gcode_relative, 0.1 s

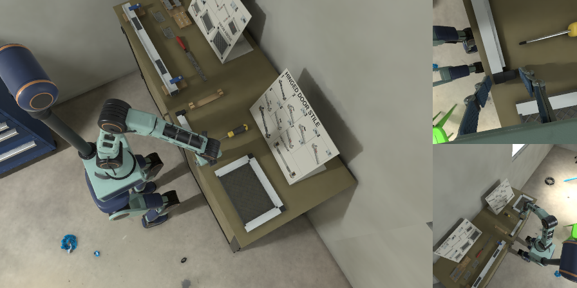R 394 -177 28, 0 21 -98, 100 0 0, 67. Base. Camera 236 -599 1355, 16 33 -93, 88 -47 -1

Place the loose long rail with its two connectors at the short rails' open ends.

G91 G1 X-1.3 Y11.9 Z9.6 A-1.0 B-0.3 C0.0 S46.8
